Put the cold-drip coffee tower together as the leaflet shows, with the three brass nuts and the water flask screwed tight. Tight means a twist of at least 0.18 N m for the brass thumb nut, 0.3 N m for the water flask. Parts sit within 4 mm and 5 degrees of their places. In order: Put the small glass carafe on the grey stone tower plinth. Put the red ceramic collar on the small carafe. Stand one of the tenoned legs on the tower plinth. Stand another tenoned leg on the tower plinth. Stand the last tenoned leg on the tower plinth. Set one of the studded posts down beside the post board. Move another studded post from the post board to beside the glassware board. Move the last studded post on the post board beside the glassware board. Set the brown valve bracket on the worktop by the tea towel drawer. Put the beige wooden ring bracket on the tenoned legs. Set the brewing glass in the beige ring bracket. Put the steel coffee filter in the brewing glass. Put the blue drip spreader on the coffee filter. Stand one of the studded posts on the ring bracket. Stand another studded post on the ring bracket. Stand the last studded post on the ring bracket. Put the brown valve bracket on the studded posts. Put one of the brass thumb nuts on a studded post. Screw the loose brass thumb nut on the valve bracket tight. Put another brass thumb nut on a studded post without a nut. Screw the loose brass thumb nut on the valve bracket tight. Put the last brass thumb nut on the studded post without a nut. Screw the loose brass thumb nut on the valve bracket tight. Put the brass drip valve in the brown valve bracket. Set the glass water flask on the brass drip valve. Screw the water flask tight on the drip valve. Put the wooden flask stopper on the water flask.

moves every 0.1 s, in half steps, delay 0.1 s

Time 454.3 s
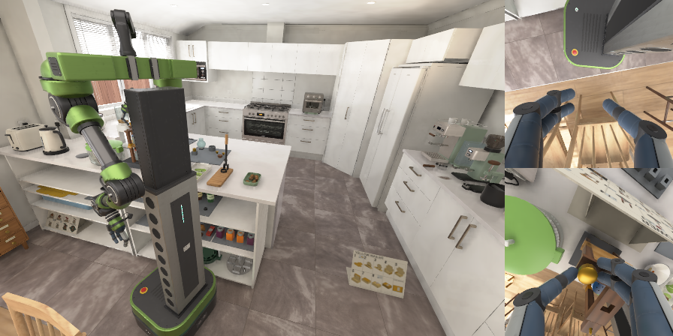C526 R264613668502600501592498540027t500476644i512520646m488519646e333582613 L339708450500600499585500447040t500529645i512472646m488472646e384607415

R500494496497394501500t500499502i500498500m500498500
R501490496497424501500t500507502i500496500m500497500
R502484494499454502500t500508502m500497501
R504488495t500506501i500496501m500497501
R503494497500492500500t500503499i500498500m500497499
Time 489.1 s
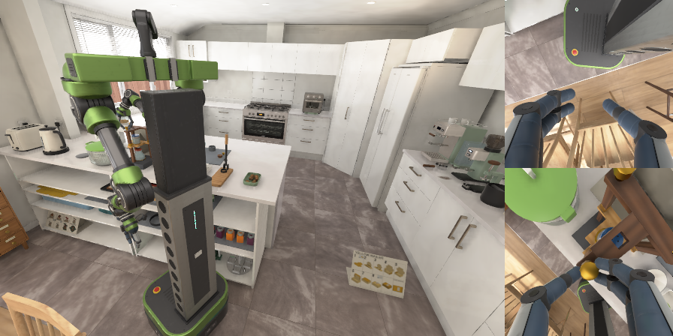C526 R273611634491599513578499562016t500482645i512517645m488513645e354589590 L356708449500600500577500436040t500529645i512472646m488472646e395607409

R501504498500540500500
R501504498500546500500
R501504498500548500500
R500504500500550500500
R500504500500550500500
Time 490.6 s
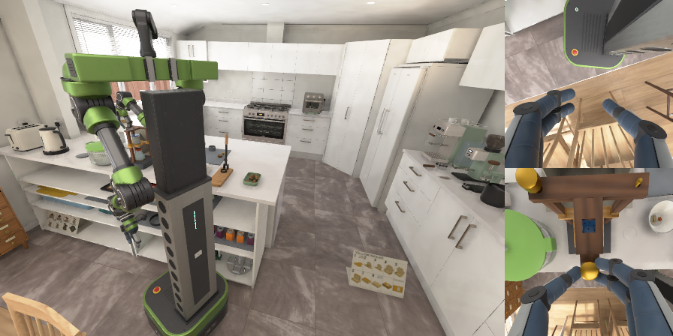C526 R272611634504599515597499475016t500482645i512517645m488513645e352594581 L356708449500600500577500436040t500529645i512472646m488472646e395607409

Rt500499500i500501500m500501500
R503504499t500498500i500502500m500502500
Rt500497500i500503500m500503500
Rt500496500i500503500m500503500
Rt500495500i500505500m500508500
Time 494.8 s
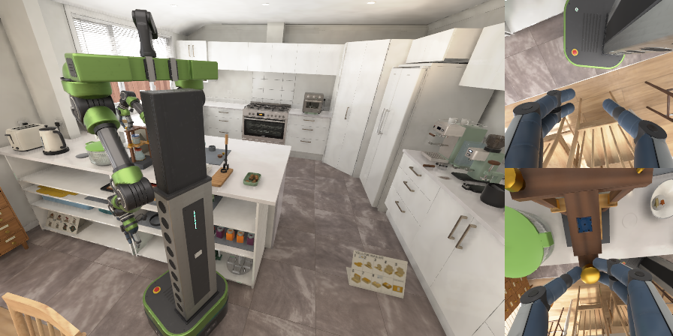C526 R273611635501600499595499469016t500483644i512514645m488517646e353592585 L356708449500600500577500436040t500529645i512472646m488472646e395607409

hold
hold
Rt500525488i500482492m500476489
R501502498500492500500t500512496i500492497m500489496
R501502498500456500500t500499500i500501500m500500501
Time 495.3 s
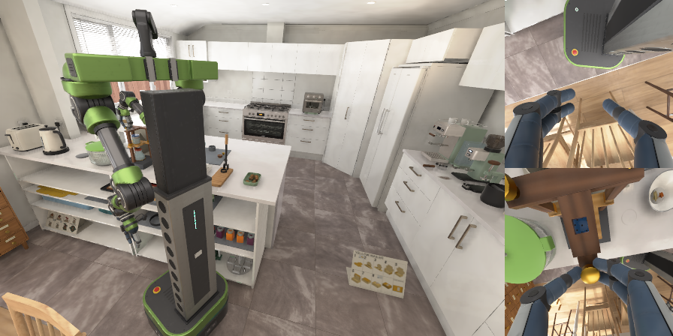C526 R273611635500600500593500464016t500483644i512514645m488517646e353592585 L356708449500600500577500436040t500529645i512472646m488472646e395607409

R503502499500414500500t500498500i500502500m500502500
R502502501499380502500t500498500i500502500m500503500
R502502501499364502500t500497500i500503500m500503500
R500498500499358502500t500495500i500506500m500505499
R499494497499358504500t500495501i500506501m500504500
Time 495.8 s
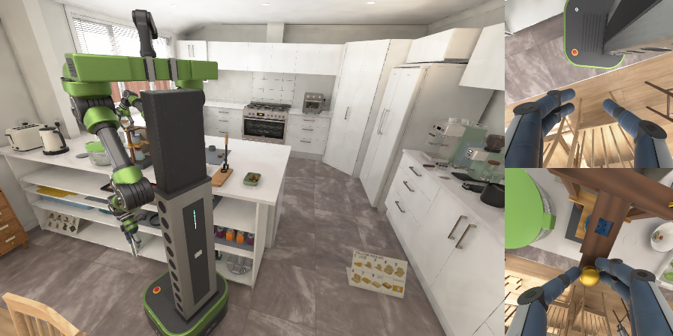C526 R273612635501600501597498525024t500478644i512518645m488521647e353588589 L356708449500600500577500436040t500529645i512472646m488472646e395607409

R501494498497366503500t500498501i500505501
R501494498497376503500t500499501
R501492498497398501500t500506500i500496500m500495500
R503488497499432502500t500510500
R503486497499464502500t500505500m500495500
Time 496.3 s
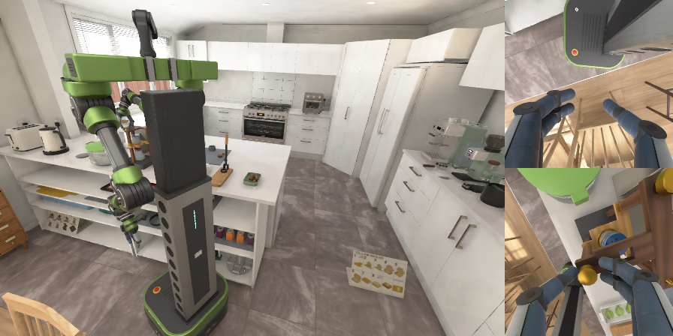C526 R272612635500600500546500589027t500478645i512521646m488522647e348568597 L356708449500600500577500436040t500529645i512472646m488472646e396607409

R505492498t500498500i500496500m500495500
R503498499500494500500i500496501m500499500
R504504500i500496501
R503506499500514500500t500506498i500498499m500495498
R503506499500544500500t500519493i500490495m500486495
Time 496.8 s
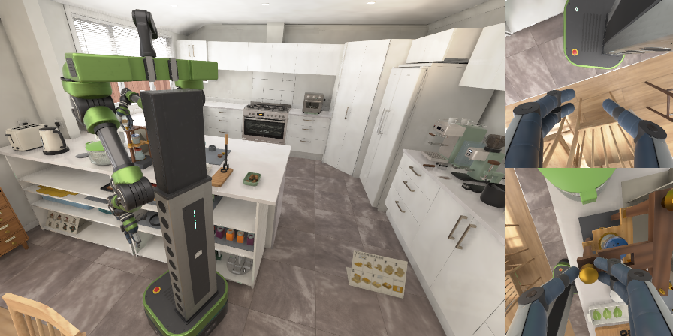C526 R272611635500600500536500593023t500478646i512516647m488519647e346560598 L356708449500600500577500436040t500529645i512472646m488472646e396607409

R501502496500574500500t500528487i500482491m500478491
R503500497500600500500t500529485i500480490m500475489
R503500497500620500500
R503500497499636502500t500527486i500481491
R504500495499644502500
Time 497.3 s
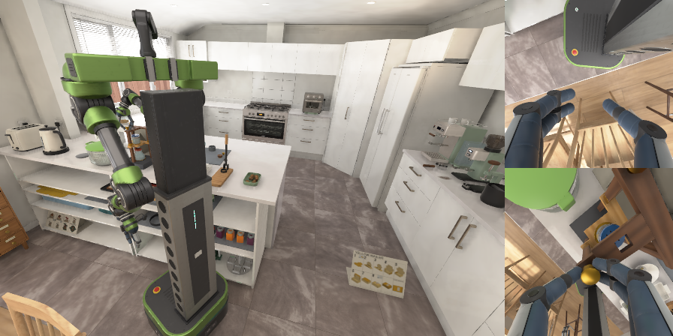C526 R272612635501600500580499560016t500483644i512514645m488518646e350577595 L356708449500600500577500436040t500529645i512472646m488472646e396607409

R502500494501646503500
R502500494501646503500t500525488i500482492
R501498498501620503500t500513495i500491497m500488496
Rt500499500i500500501m500500501
R500498500501510503500t500498500i500501500m500501500
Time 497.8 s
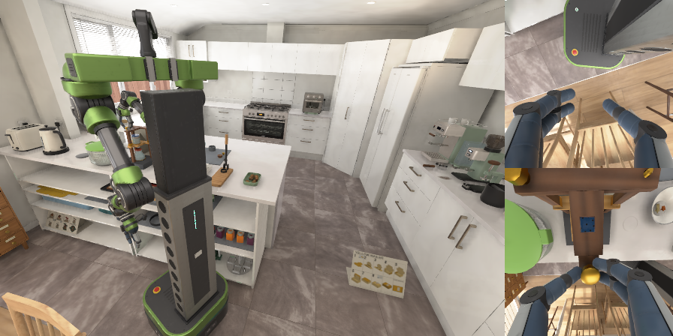C526 R273612635501600499596499473017t500482644i512514645m488518646e353591586 L356708449500600500577500436040t500529645i512472646m488472646e395607409

R501500498502444501500t500498500i500503500m500503500
R503500499502396501500t500498499i500504499m500504499
R503498499500370500500t500498500i500504500
R502498501499360502500t500498500
R500496500499356502500
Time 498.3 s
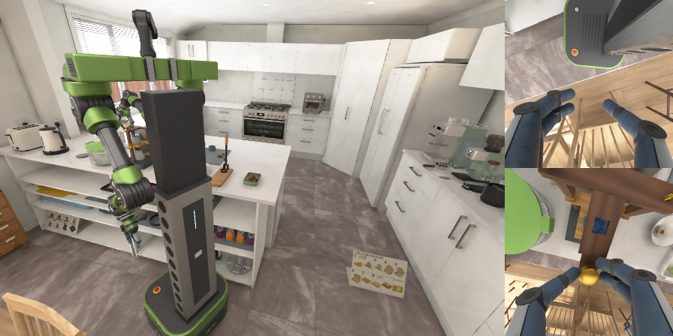C526 R273612635502600500598498517025t500478644i512519645m488522646e353589589 L356708449500600500577500436040t500529645i512472646m488472646e395607409

R500496500499362504500
R501496498497372503500
R501496498497386503500t500501502i500498501m500497501
R503490497497418501500t500508502i500497501m500491501
R503486497499452502500t500508501m500496501
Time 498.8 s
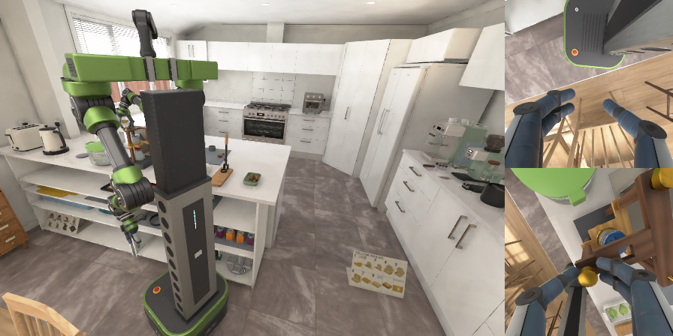C526 R272612635500600500550499587026t500477645i512519646m488522647e348570596 L356708449500600500577500436040t500529645i512472646m488472646e395607409

Rt500499500i500496500m500494500
R503494497500492500500t500510495i500493497m500490496
R503500497t500520490i500486494m500482492
R503504497500504500500t500526487i500484492m500479490
R503504497500532500500t500525487i500485493m500476489
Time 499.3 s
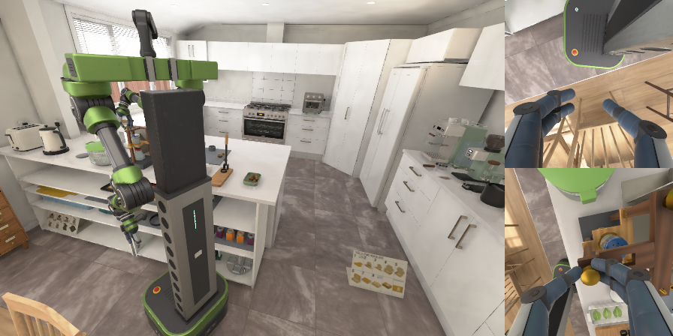C526 R272611635500600500536500593015t500483644i512511644m488519647e346560598 L356708449500600500577500436040t500529645i512472646m488472646e396607409

R503502497500564500500t500519492i500491497m500479492
R503502497500594500500t500518493i500493498
R503500497500618500500t500521490i500491496m500477490
R503500497499634502500t500524489i500488495m500474489
R504500495499642502500t500526486i500486493m500472487
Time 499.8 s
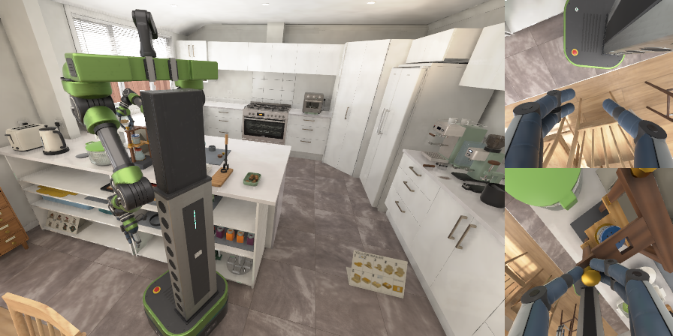C526 R272611635501600501577499564013t500484644i512510644m488519647e350575595 L356708449500600500577500436040t500529645i512472646m488472646e396607409

R502500494499646502500
R500500494501646503500t500525487
R500500496501630503500t500516493i500492496m500482493
R500500496503590503500t500503499i500499499m500497499
R501500498501532503500t500499500i500501500m500501500
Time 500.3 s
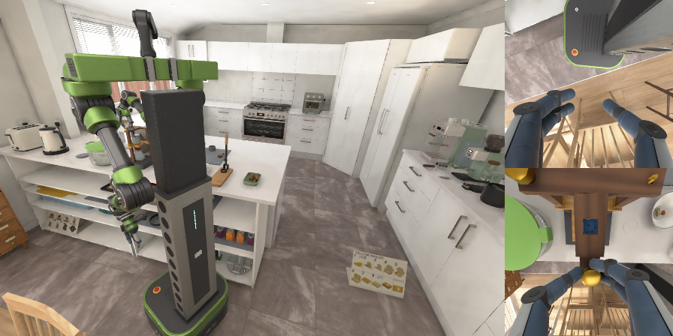C526 R273612635501600499597499477014t500484644i512510644m488520647e353591587 L356708449500600499577500436040t500529645i512472646m488472646e395607409

R501500498502464501500t500498500i500502500m500502500
R503500499500410500500t500497500i500504501m500503500
R503498499500376500500t500495500i500509501m500504500
R503498499499362502500t500493501i500512502m500503500
R501496498499358504500t500494501i500511502
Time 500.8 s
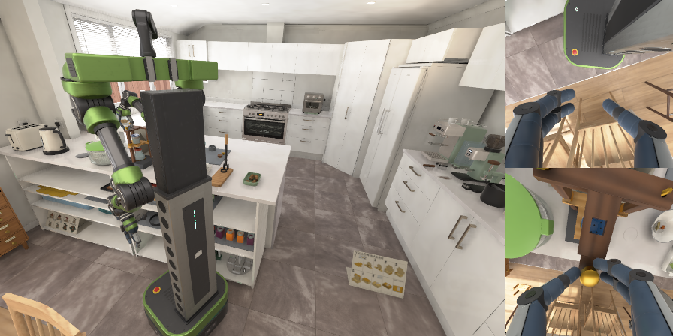C526 R273612635502600500599498512025t500478644i512516644m488524647e353589588 L356708449500600500577500436040t500529645i512472646m488472646e395607409

R501496498499360504500t500497501i500506502
R501496498499368504500t500500501
R500496500499378502500i500499500m500497499
R501492498497408501500t500509500i500490500m500494499
R501486496497442501500t500504500i500499500m500498500
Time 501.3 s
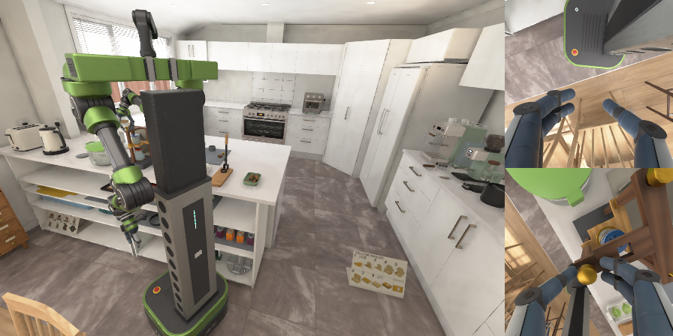C526 R272612635500600501553499585032t500475646i512523646m488524647e349572596 L356708449500600500577500436040t500529645i512472646m488472646e395607409

R502486494t500509497i500494498m500493498
Rt500520491i500485494m500483494
Rt500529485i500477490m500475490
Ri500481492m500474489
Rt500521490i500486495m500476491
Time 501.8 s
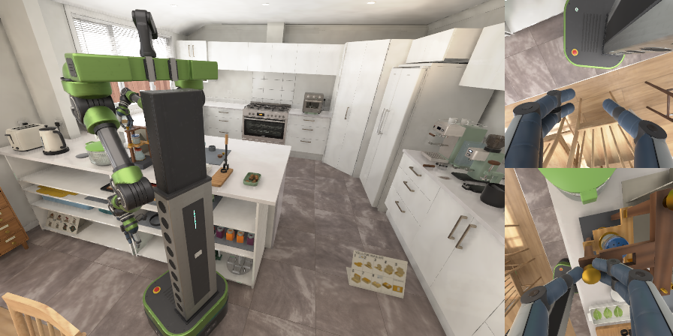C526 R272611635500600500537500593015t500484643i512513644m488520646e346560598 L356708449500600500577500436040t500529645i512472646m488472646e396607409

Rt500516493i500491497m500480493
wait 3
R503496497
hold
hold
R504498495
R504502495
R505504498
R504506500500504500500
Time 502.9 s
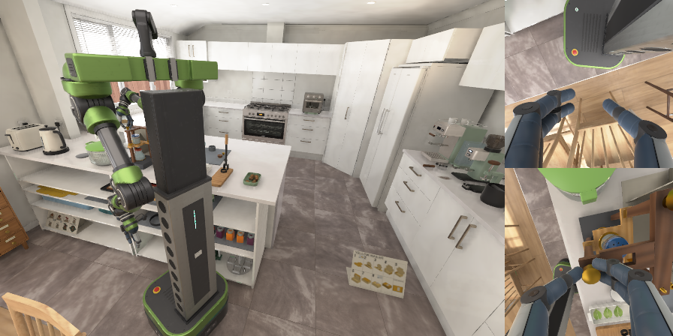C526 R272611635500600500537500593015t500484643i512513644m488520646e346561598 L356708449500600500577500436040t500529645i512472646m488472646e396607409

R504506500500532500500
R504504500500564500500
R503504499500594500500t500520491i500487495m500477491
R503504497500616500500t500523489i500485494m500474489
R503504497499632502500t500524488i500484493m500473488
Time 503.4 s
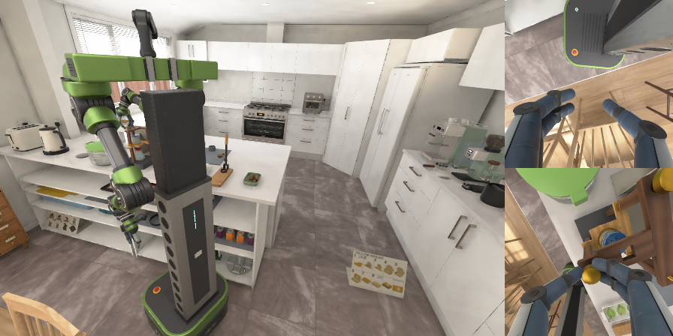C526 R272611635500600500559499581015t500484643i512513644m488520646e349571596 L356708449500600500577500436040t500529645i512472646m488472646e395607409

R504504495499642502500
R504504495499646502500
R501504496499648502500
R501504498501632503500t500515493i500491496m500483494
R499504497501590503500t500503499i500498499m500497499
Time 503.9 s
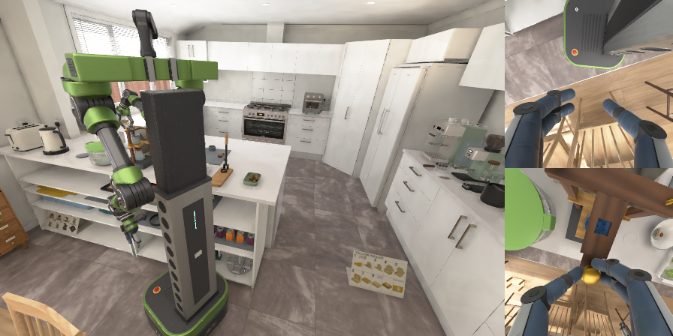C526 R273611635501600499600499503015t500484643i512512644m488519646e353589589 L356708449500600500577500436040t500529645i512472646m488472646e395607409

R501504498501532503500t500499500i500501500m500501500
R501504498502462501500t500498500i500503500m500502500
R503504499502410501500t500497500i500504500m500503500
R503500499500376500500m500503500
R503498499499362502500t500498500i500502500m500502500
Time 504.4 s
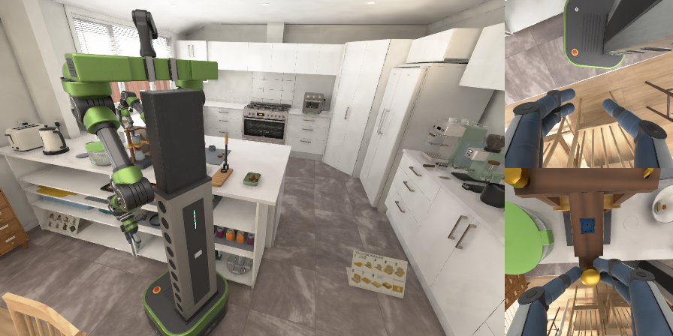C526 R272612635501600500599499485021t500480644i512515644m488522646e354591587 L356708449500600500577500436040t500529645i512472646m488472646e395607409

R503496499499356502500t500499500m500501500
R503496499499360502500m500499500
R500496500499368502500
R498496499497380501500t500497502i500503503
R499492497497408503500i500500503m500492501
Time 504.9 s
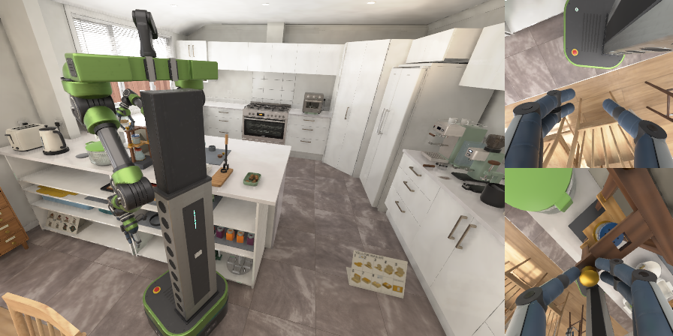C526 R273612635501600501571498570025t500478644i512517644m488523646e350577595 L356708449500600500577500436040t500529645i512472646m488472646e396607409

R502486494497442501500m500491500
Rt500499500i500495500m500495500
R504492495t500502499i500498499
R503500497t500511497i500492497m500494498
R503506497t500504500i500498500m500498500
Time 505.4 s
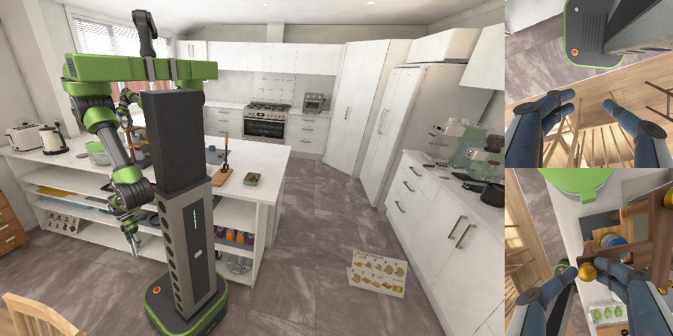C526 R272611635500600500537500593023t500476645i512516647m488516647e346561598 L356708449500600500577500436040t500529645i512472646m488472646e395607409

R503506499500522500500t500503499i500496499m500496499
R503504499500554500500t500514494i500487495m500487495
R504504500500586500500t500525487i500479490m500479490
R505502498500612500500t500528486i500478490m500477489
R505502498499630502500
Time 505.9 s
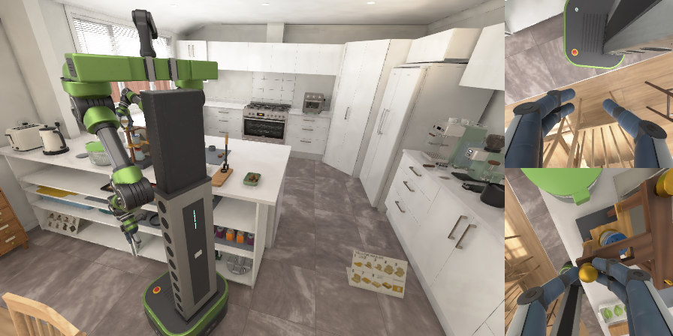C526 R272611635501600500555499583017t500480644i512513645m488514646e348569596 L356708449500600500577500436040t500529645i512472646m488472646e395607409

R504502495499640502500
R503502497499646502500
R501502496501648503500t500526488
R501502498501640503500t500520492i500484493m500482493
R499502497501604503500t500507498i500494498m500494498
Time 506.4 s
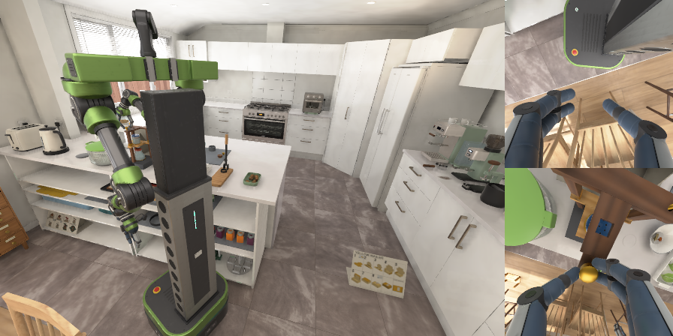C526 R273611635502600500600498509016t500481643i512513645m488514646e353588589 L356708449500600500577500436040t500529645i512472646m488472646e395607409

R501502498501554503500t500499500i500501500m500501500
R501502498501484503500t500498500i500502500m500502500
R502502501502424501500t500497500i500503500m500503500
R502500501500382500500i500503500m500503500
R504498501499364502500t500498500
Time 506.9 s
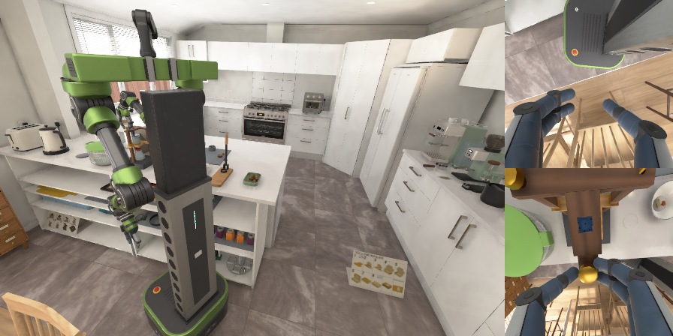C526 R272612635501600500598499480022t500477644i512516646m488517646e354592586 L356708449500600500577500436040t500529645i512472646m488472646e395607409

R503496499499358502500i500504500m500504500
R501496498499358504500i500506500m500505500
R501494498499364504500
R501496498497372503500m500502500
R501492496497398501500t500505502i500497501m500496501
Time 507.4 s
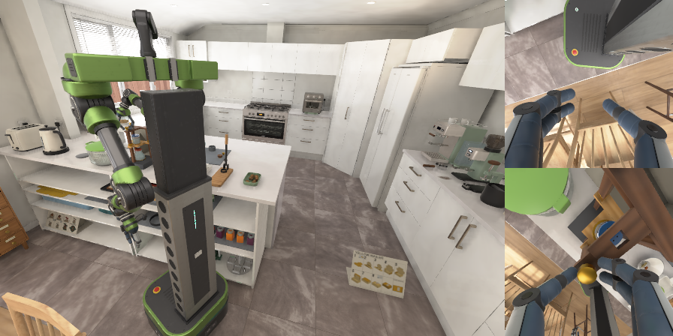C526 R273612635501600501575499566030t500475644i512522646m488522646e351578594 L356708449500600500577500436040t500529645i512472646m488472646e395607409

R504488495497434501500t500509502i500491501m500491501
R504486495499466502500t500509501i500496501m500496500
R503492497t500496500i500495500m500494500
R503498497t500506497i500496498m500493497
R503504499t500517492i500488495m500485494
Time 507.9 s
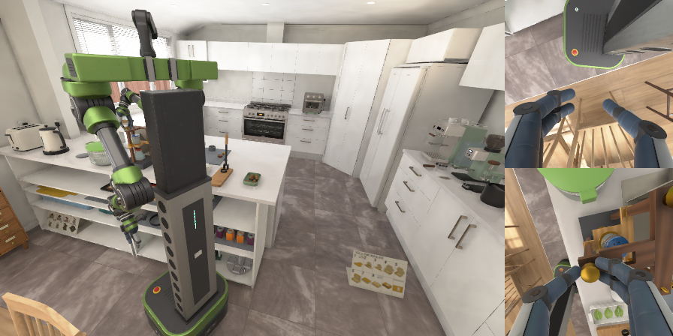C526 R272611635500600500537500593021t500480646i512517647m488519647e347562597 L356708449500600500577500436040t500529645i512472646m488472646e395607409

R503506499500518500500t500528487i500482492m500482492
R503504499500550500500t500530484i500480491m500478490
R503504499500582500500t500527487i500481492m500479491
R503504499500610500500t500523489i500484493m500481492
R504502500498628499500t500526488i500481492m500479491
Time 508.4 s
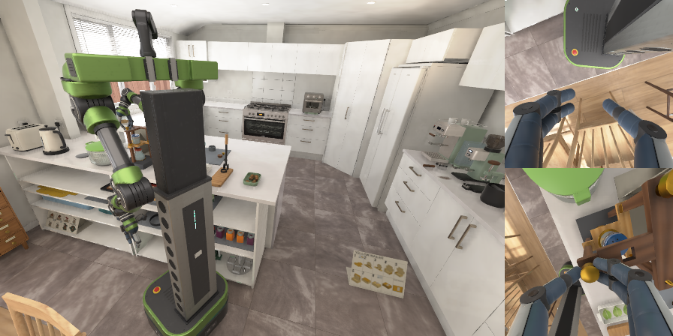C526 R272611635500600501554499584016t500482644i512515645m488516646e348570596 L356708449500600500577500436040t500529645i512472646m488472646e395607409

R503502497497640501500t500529485i500479490m500476489
R503502497499646502500
R501502496501648503500
R501502496501644503500t500528486
R501502498501608503500
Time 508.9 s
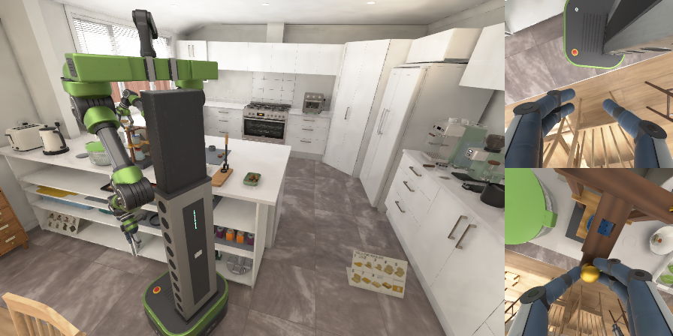C526 R273611635501600500599499511016t500483644i512515645m488516646e353588589 L356708449500600500577500436040t500529645i512472646m488472646e395607409

R501502498501566503500
R500502500
hold
hold
hold
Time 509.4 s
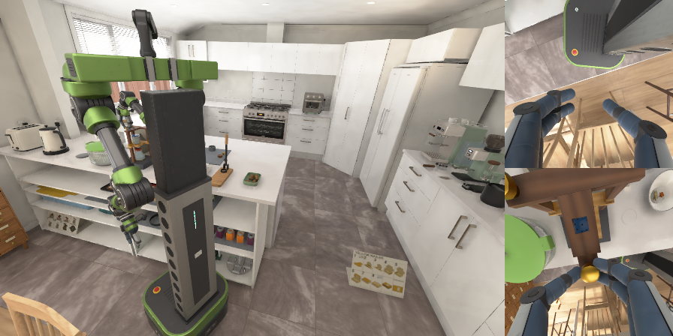C526 R272611635500600499593500464016t500483644i512515645m488516646e353592585 L356708449500600500577500436040t500529645i512472646m488472646e395607409

R503502499t500523490i500483493m500480492
R503502499502492501500t500509497i500493498m500492498
R504502500502456501500t500499500i500501500m500501500
R504502500500414500500t500498500i500502500m500502500
R504502500500380500500t500498500i500503500m500503500
R502500501499364502500t500497500i500504500m500504500
